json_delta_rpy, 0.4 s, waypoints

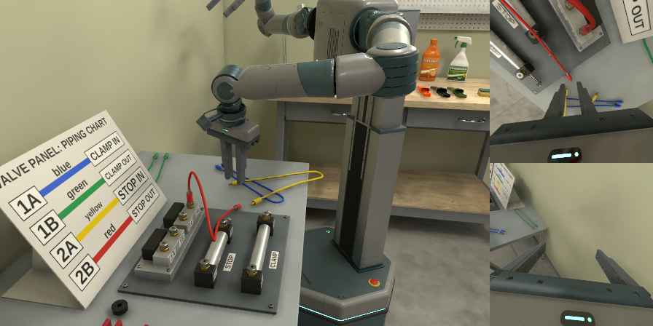R 423 -434 483, 76 14 -64, 30 -94 16, 128. L 594 396 111, -8 -18 -98, 59 -80 9, 28. Base. Camera 839 1250 549, -28 -87 -41, -95 30 0

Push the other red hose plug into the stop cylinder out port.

{"right": {"position": {"x": 0.1, "y": -0.1, "z": -0.5}}, "left": {"position": {"x": -4.3, "y": -1.8, "z": -36.0}, "rotation": {"roll": 1.6, "pitch": 7.1, "yaw": 16.9}}}
